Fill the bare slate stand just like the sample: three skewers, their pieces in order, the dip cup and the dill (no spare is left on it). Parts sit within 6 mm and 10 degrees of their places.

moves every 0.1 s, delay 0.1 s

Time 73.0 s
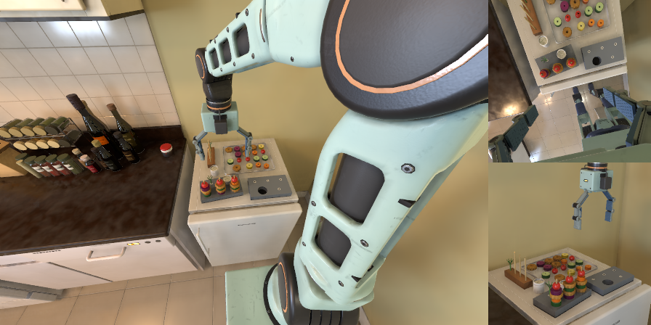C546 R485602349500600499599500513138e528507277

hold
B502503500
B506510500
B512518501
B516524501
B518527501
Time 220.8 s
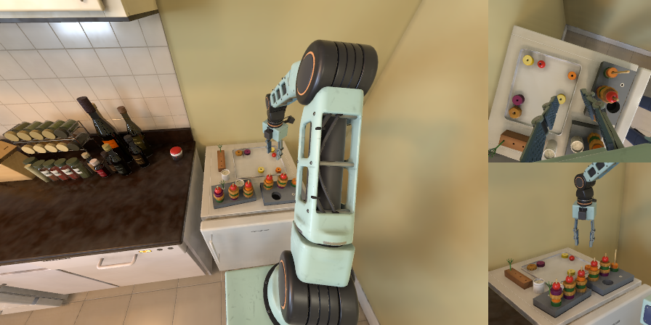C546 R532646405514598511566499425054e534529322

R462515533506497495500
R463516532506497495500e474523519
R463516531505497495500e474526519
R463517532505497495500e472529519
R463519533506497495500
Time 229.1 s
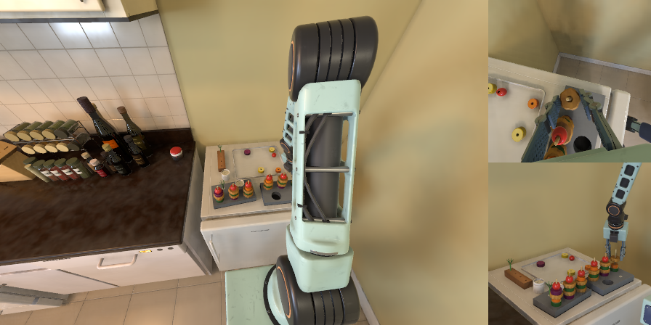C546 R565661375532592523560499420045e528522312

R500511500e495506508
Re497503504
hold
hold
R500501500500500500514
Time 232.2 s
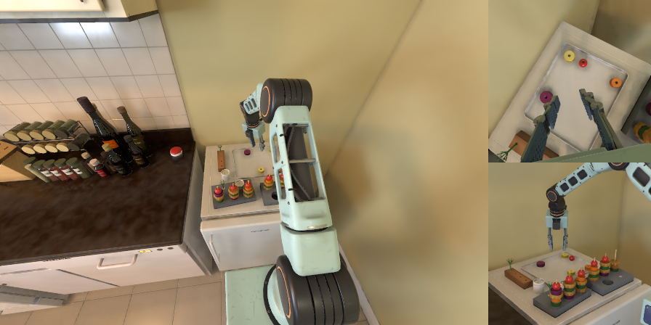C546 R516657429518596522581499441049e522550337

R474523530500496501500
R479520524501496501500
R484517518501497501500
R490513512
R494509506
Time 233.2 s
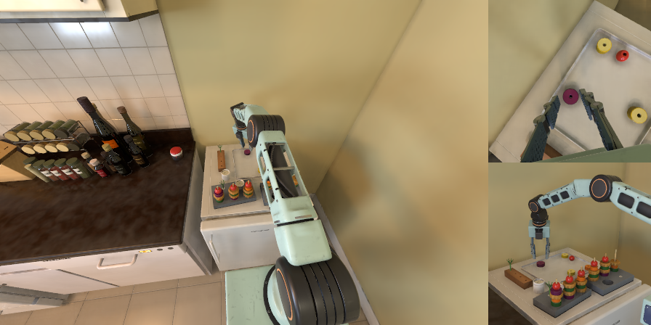C546 R505669442515596523584500445049e517572345

R500502500
R500505500
R500510500
R500513500
R500515500
R500515500
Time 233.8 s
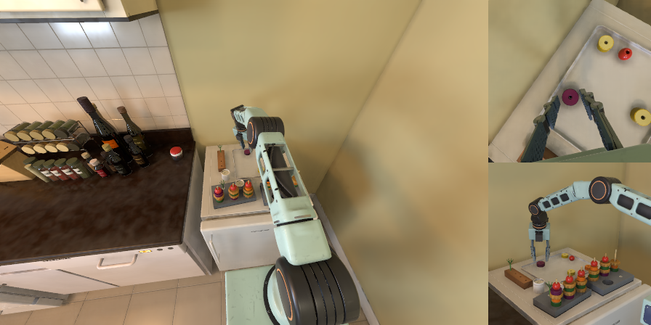C546 R506674442515596523584500445049e516575346

R500511500
R500506500
R500503500
hold
hold
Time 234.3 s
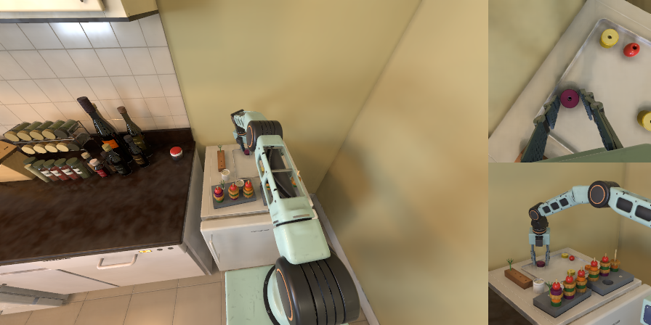C546 R505678442515596523584500445049e516577347

R500500499500500500487
hold
hold
hold
hold
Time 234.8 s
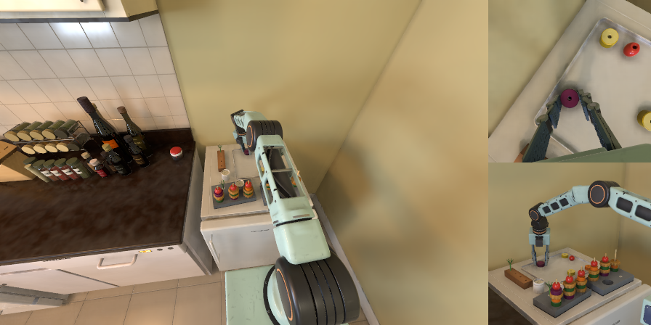C546 R505678441515596523584500445039e516577347

hold
R500500500500500500496
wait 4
R500493500
R501486499
R508480492e510475496
R517479483
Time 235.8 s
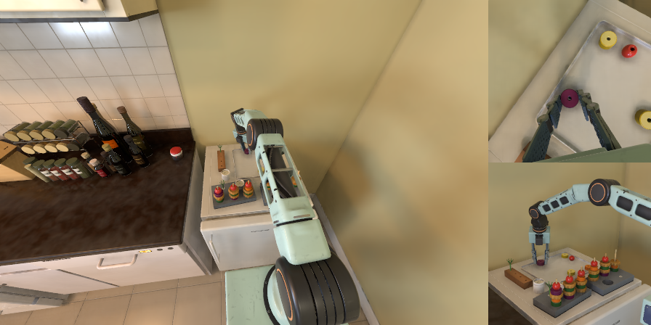C546 R506674441515596523584500445039e518571345

R526477475499501501500
R531477469
R533478466499502500500
R534479465
R534480465499502500500
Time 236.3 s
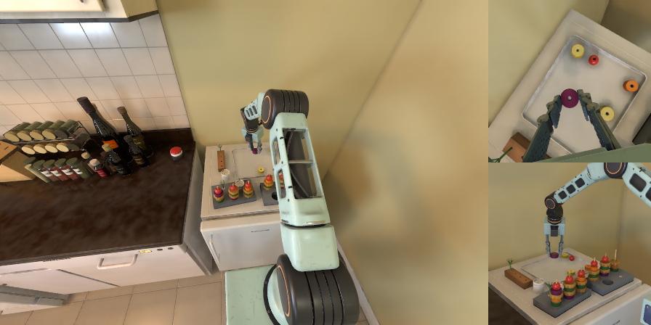C546 R521662426515596523583501444039e528545335

R534482466499502500500
R535483466499502500500
R534483465
R535482465499502500500
R535483465499502499500
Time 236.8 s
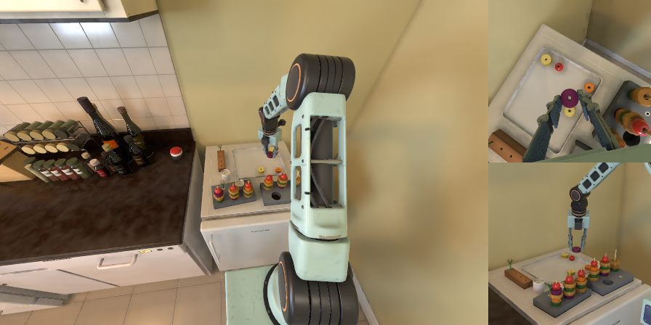C546 R540651407515596523581501442039e537528320

R534484466499502499500
R534484466
R534484466499502500500
R531486469
R526489474
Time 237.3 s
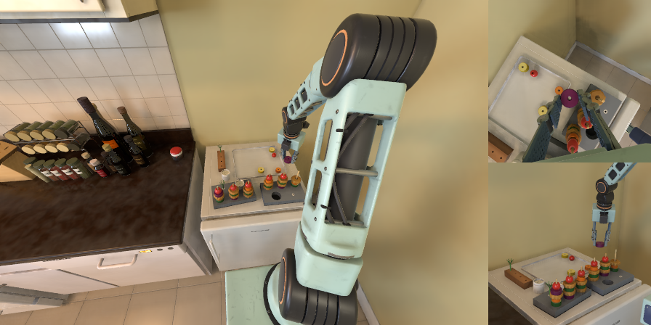C546 R559642388517596522579501439039e543517304

R520491480
R514494486499501500500
R508496492
R504498497
hold
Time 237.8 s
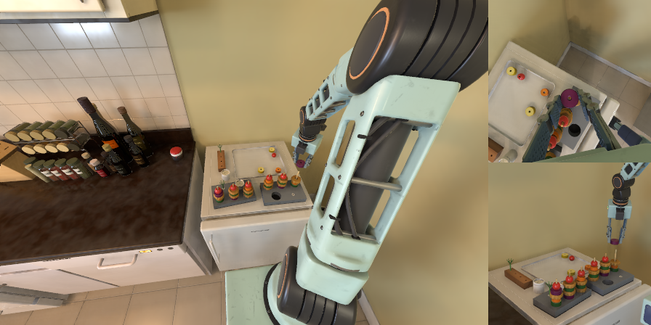C546 R567639380516596521579500438039e545514298

hold
hold
R499501497
R498502495
R497503493
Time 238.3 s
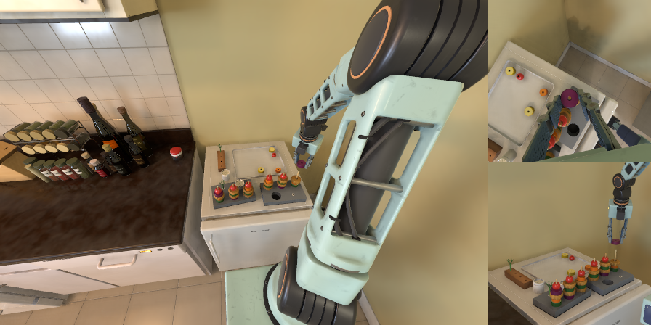C546 R567639379517596521579500438039e544514297

R496505492e502499496
R497507493
R499508495
R499508497
R499508499
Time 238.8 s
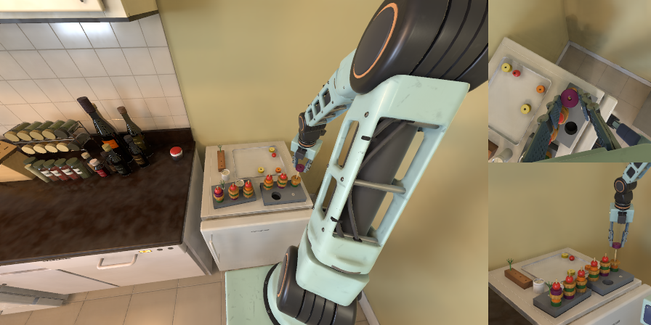C546 R566642375517596521579500438039e545514297

R500510500
R500512500
R500515500
R500520500
R500523500
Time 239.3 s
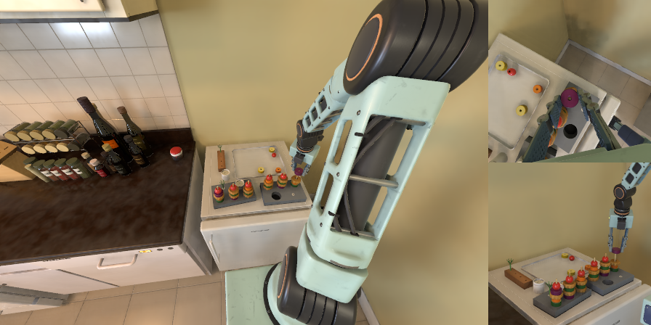C546 R566650375516596521579500438039e545517303

R500523500
R500518500
R500513500
R500507500
R500502499
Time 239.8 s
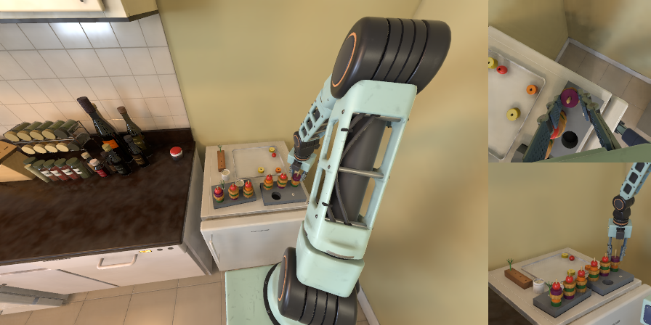C546 R566659375517596521579500438039e545520309

hold
hold
R500501500499500500515
R500501500499500500510
hold
hold
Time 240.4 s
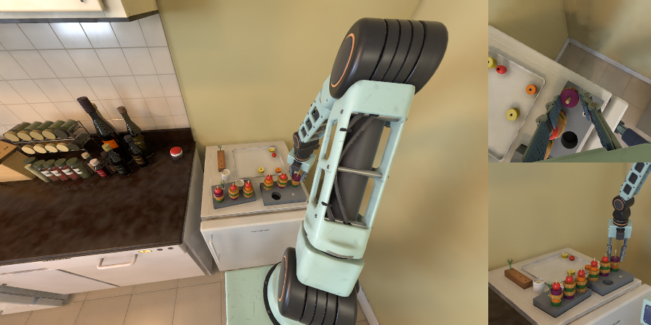C546 R566659375517596521579500438049e545520309

hold
hold
R500492500
R500483500
R500472499
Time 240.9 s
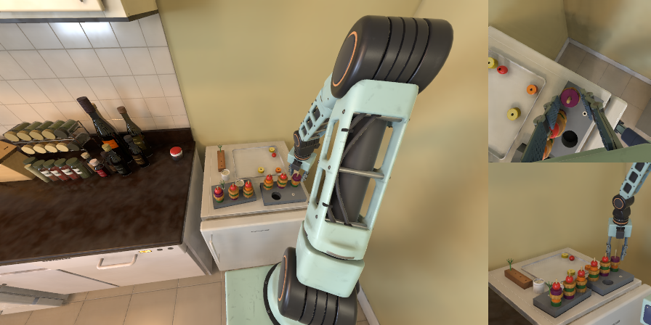C546 R566655375517596521579500438049e545519306

R500466501
R498469507500499501500
R495478515499499501500
R492490529498498501500
R488499542497497502500
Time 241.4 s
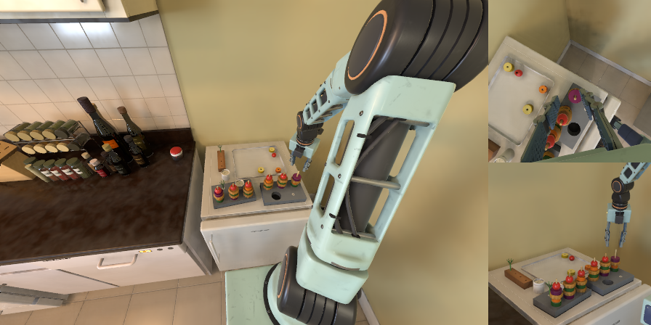C546 R563642385515597519580500440049e545516302

R486507548496497503500
R485512550496496503489
R485516550497495503500e509535541
R485519550497495503500e508541541
R486522548497496503500e504545541
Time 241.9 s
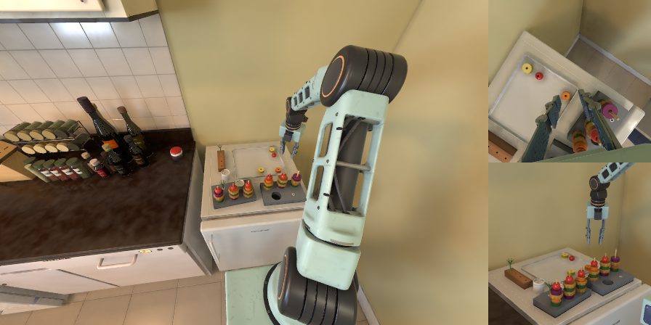C546 R556649409508599512584500446038e549534324

R486524547497496502500e499550540
R487526545497496502500
R488528542498496502500
R491527533499497502500
R493523524500498501500
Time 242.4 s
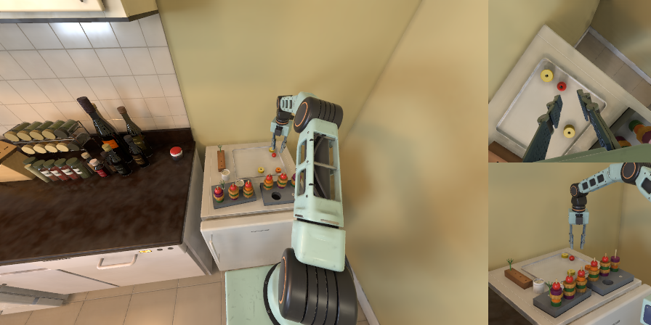C546 R548664432503600505588500452038e547566343

R496517514500499500500
R498512506
R500506502
R501501501
R501500501501500500500
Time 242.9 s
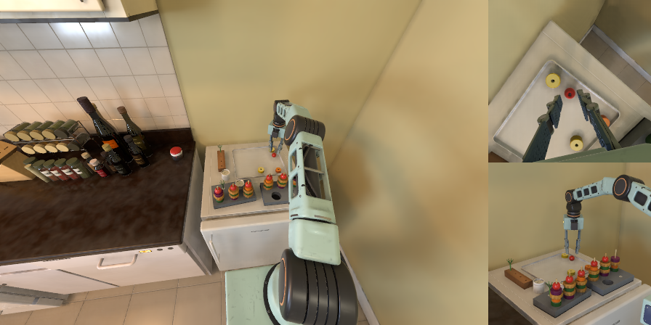C546 R548669435503600505588500453038e545575347

hold
R500500500
hold
R500502500
R500505500
R500510500
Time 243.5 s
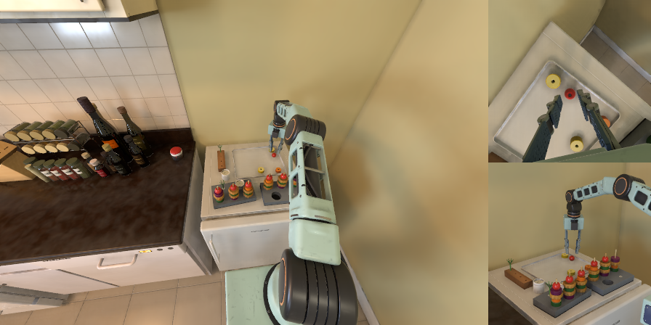C546 R548669435503600505588500453038e545575347

R500513500
R500515500
R499515500
R499511500
R500506500
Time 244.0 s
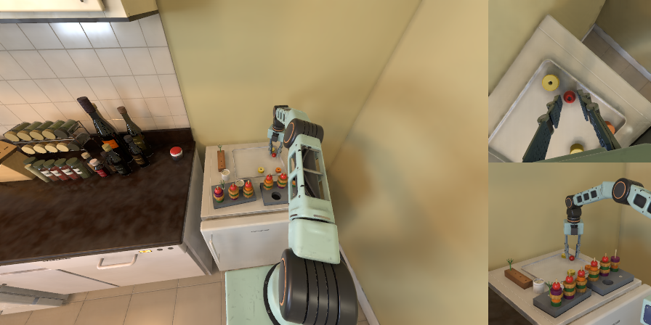C546 R548677435503600505588500453038e545579347

R500503500
hold
hold
R500500500500500500487
hold
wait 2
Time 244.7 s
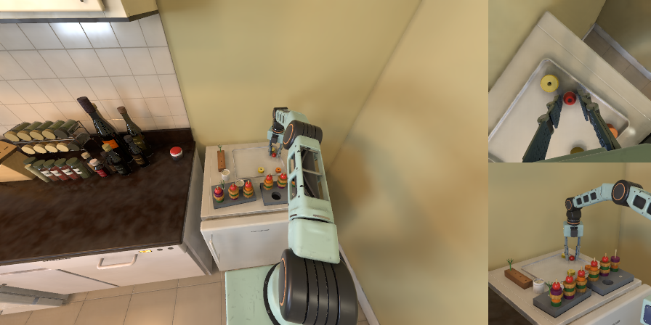C546 R548678435503600506588500453038e545580348

hold
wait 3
R500500500500500500496
hold
hold
R500493500
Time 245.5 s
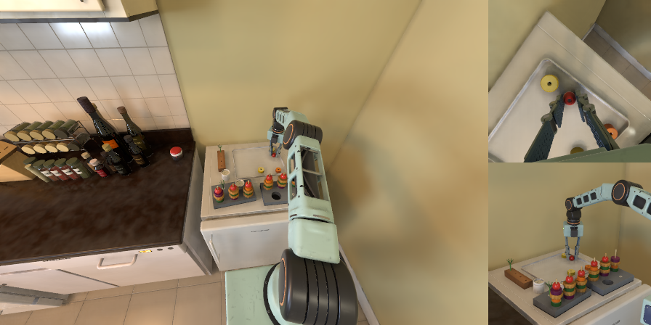C546 R548678435503600505588500453028e545580348

R501486498
R503479491
R506475482
R511472471
R513471464499501500500
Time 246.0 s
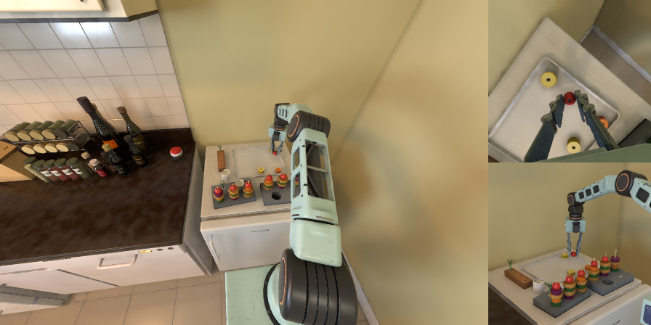C546 R550667428503600506588500453028e548562342

R514472460
R514475459499501501500
R515476459499501501500e513460469
R515476459499501500500e511464468
R514477459498501500500
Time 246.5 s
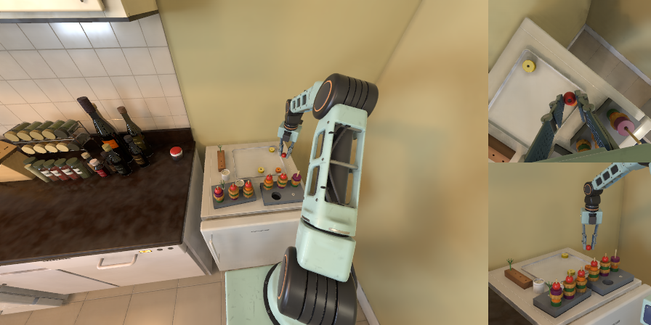C546 R558652406503600507587501451028e554537325

R514478459498501500500
R514479460499501500500
R513481463
R511484470
R509488477498501500500
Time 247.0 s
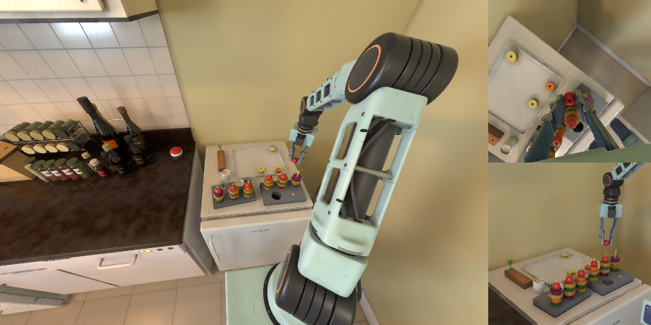C546 R565642387503600507586500450028e555522308

R506493485
R503495491
R501498496500500500500
R501499499
hold
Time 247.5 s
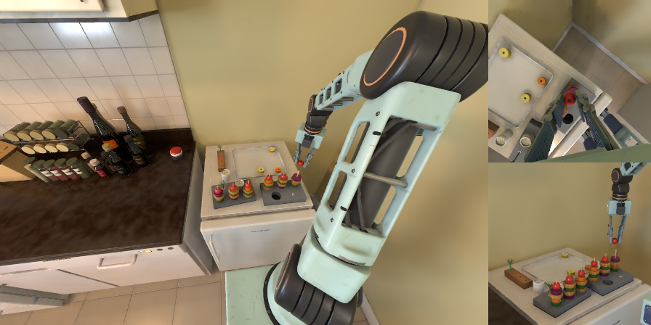C546 R567639380503600505586500449028e555520304

hold
R499501498
R499502495
R498503492
R498505491
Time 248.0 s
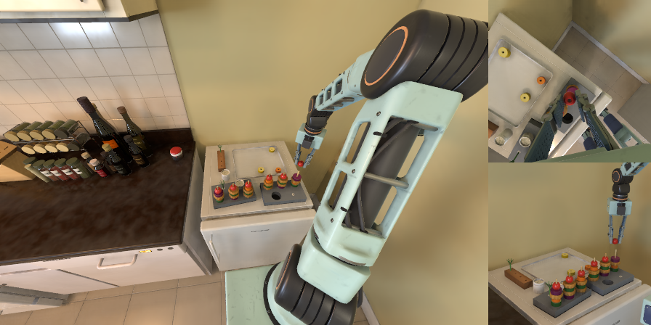C546 R567639379503600506586500449028e554519303

R499506493
R499508496
R500508498
R500509499
R500510500
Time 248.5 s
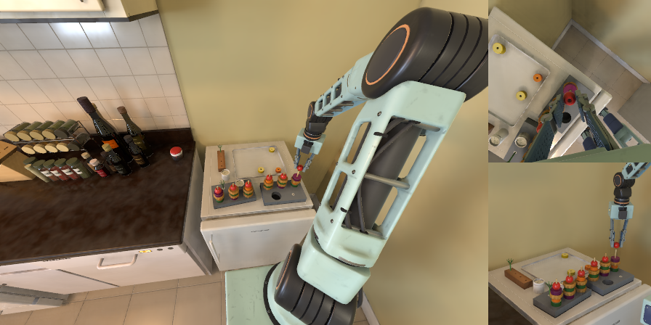C546 R566644376503600505586500449028e555519303

R500511500
R500512500
R499514500
R499515500
R499516500
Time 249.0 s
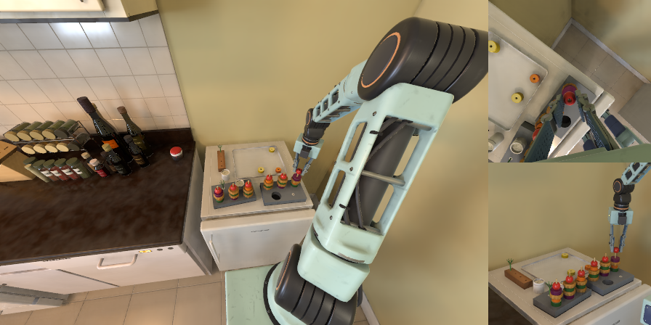C546 R566651376503600505586500449028e556522307

R500513500
R500509499
R500504499
hold
hold
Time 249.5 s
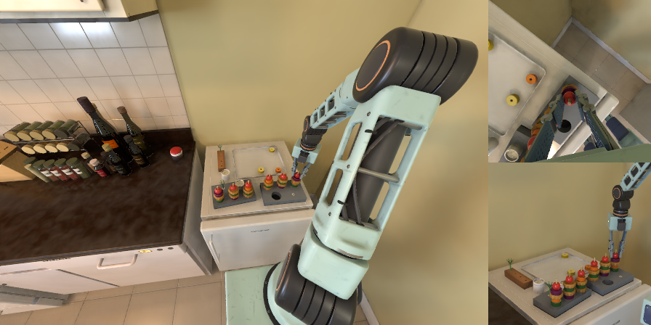C546 R566655376503600506586500449027e556523309

R500501500500500500514
R500501500500500500510
hold
hold
hold
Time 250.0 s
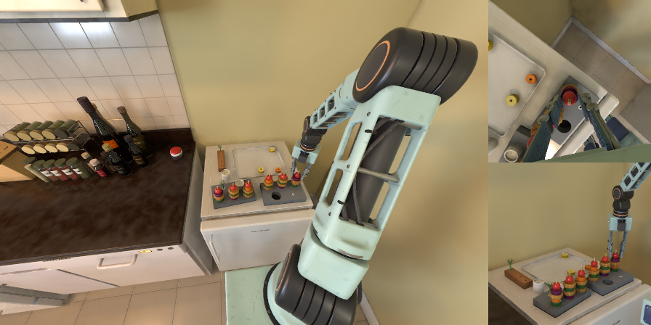C546 R566655376503600506586500449038e556523309

hold
R500493500
R500485500
R499476500
R495471501499499500500e497490486
R484473503499497501500
